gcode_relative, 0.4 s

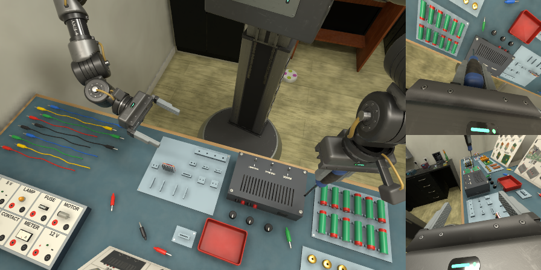R 512 -85 164, -11 96 -26, 99 11 0, 110. L 480 333 243, 0 0 -100, 42 -91 0, 29. Base. Camera 777 200 719, -45 -28 -85, -50 86 -2

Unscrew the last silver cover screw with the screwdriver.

T2 G91 G1 X-15.3 Y-3.1 Z0.6 A0.0 B-0.1 C-14.7 S0.0
